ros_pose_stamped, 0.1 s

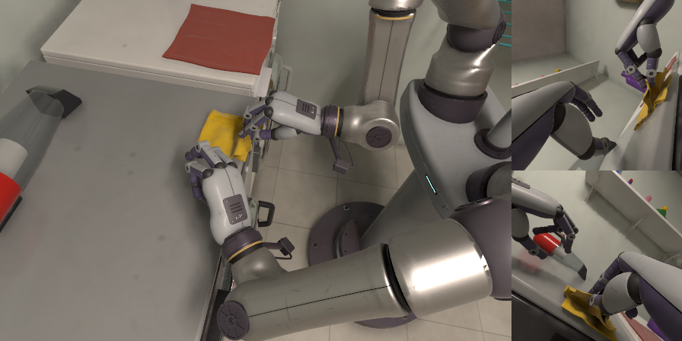R 559 6 43, 71 -20 -68, 66 -18 73, 0, tips 18 44 137, 23 57 139, 5 52 138, -11 28 71. L 655 111 66, 57 -70 -44, 4 56 -83, 40, tips 17 -23 137, 25 -80 138, 5 -80 138, -11 -31 88. Camera 607 453 574, -9 -55 -83, -100 8 5
right_pose: {position: {x: 0.5587, y: 0.0059, z: 0.0430}, orientation: {x: 0.728, y: 0.557, z: 0.240, w: 0.320}}
right_gripper: {position: 0.0000}
right_thumb: {thumb_x: 0.0176, thumb_y: 0.0442, thumb_z: 0.1372}
right_index: {index_x: 0.0228, index_y: 0.0567, index_z: 0.1386}
right_middle: {middle_x: 0.0055, middle_y: 0.0517, middle_z: 0.1380}
right_ring: {ring_x: -0.0110, ring_y: 0.0275, ring_z: 0.0706}
left_pose: {position: {x: 0.6547, y: 0.1111, z: 0.0658}, orientation: {x: -0.121, y: 0.840, z: -0.453, w: 0.273}}
left_gripper: {position: 0.0403}
left_thumb: {thumb_x: 0.0166, thumb_y: -0.0231, thumb_z: 0.1369}
left_index: {index_x: 0.0251, index_y: -0.0798, index_z: 0.1379}
left_middle: {middle_x: 0.0055, middle_y: -0.0800, middle_z: 0.1376}
left_ring: {ring_x: -0.0109, ring_y: -0.0305, ring_z: 0.0878}

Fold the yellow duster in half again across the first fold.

right_thumb: {thumb_x: 0.0218, thumb_y: 0.0846, thumb_z: 0.1149}
right_index: {index_x: 0.0208, index_y: 0.0324, index_z: 0.1275}
right_middle: {middle_x: 0.0055, middle_y: 0.0327, middle_z: 0.1249}
right_ring: {ring_x: -0.0109, ring_y: 0.0275, ring_z: 0.0704}
left_gripper: {position: 0.0406}
left_thumb: {thumb_x: 0.0166, thumb_y: -0.0224, thumb_z: 0.1363}
left_index: {index_x: 0.0250, index_y: -0.0798, index_z: 0.1380}
left_middle: {middle_x: 0.0055, middle_y: -0.0800, middle_z: 0.1374}
left_ring: {ring_x: -0.0109, ring_y: -0.0305, ring_z: 0.0879}
